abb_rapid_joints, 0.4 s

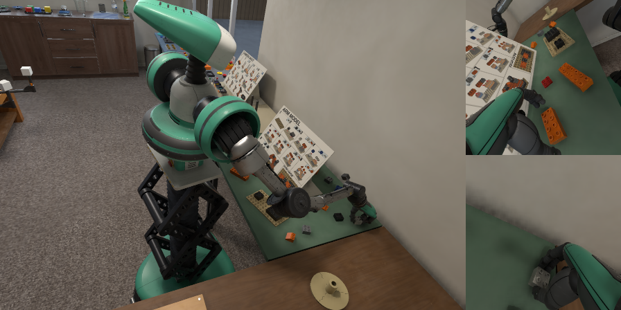R joints 31 38 -22 62 23 -52 36, 579 -464 16, -1 0 -100, 87 -49 -1, 26, tips 15 26 124, 24 66 125, 6 66 125, -10 40 61, -21 40 56. L joints 48 58 -77 109 81 -42 -36, 369 119 43, -1 1 -100, -22 98 1, 84, tips 15 3 124, 23 -96 125, 7 -97 125, -10 -40 66, -21 -39 59. Torso joints 341. Base. Camera -372 -743 884, 49 63 -60, 83 -54 11
T_ROB_R: MoveAbsJ [31.1,38.4,-22.1,61.7,23.0,-52.0,35.7], vmax, fine, tool0;
T_ROB_R: g_MoveTo 25.7;
T_ROB_R: Set_thumb [15.5,25.5,123.8];
T_ROB_R: Set_index [23.7,66.1,125.2];
T_ROB_R: Set_middle [5.6,66.3,124.7];
T_ROB_R: Set_ring [-9.8,40.2,61.4];
T_ROB_R: Set_little [-20.9,39.8,55.7];
T_ROB_L: MoveAbsJ [47.9,58.4,-77.0,109.5,81.2,-42.5,-36.5], vmax, fine, tool0;
T_ROB_L: g_MoveTo 84.1;
T_ROB_L: Set_thumb [14.6,2.6,124.3];
T_ROB_L: Set_index [23.5,-96.3,125.3];
T_ROB_L: Set_middle [6.6,-96.7,124.9];
T_ROB_L: Set_ring [-10.0,-40.3,66.0];
T_ROB_L: Set_little [-21.5,-39.1,59.4];
Set_torso [340.6];
Set_base [0.0,0.0,0.0];

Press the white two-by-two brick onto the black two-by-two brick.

T_ROB_R: MoveAbsJ [31.0,38.7,-21.9,62.6,23.2,-52.7,35.7], vmax, fine, tool0;
T_ROB_R: g_MoveTo 10.7;
T_ROB_R: Set_thumb [18.3,54.8,113.2];
T_ROB_R: Set_index [21.7,50.1,120.3];
T_ROB_R: Set_middle [5.1,51.6,118.9];
T_ROB_R: Set_ring [-9.7,41.1,56.7];
T_ROB_R: Set_little [-21.2,40.8,52.2];
T_ROB_L: g_MoveTo 84.2;
T_ROB_L: Set_thumb [14.8,2.0,124.3];
T_ROB_L: Set_index [23.5,-96.4,125.3];
T_ROB_L: Set_middle [6.6,-96.4,125.3];
T_ROB_L: Set_ring [-10.1,-40.4,66.0];
T_ROB_L: Set_little [-21.3,-39.2,59.3];
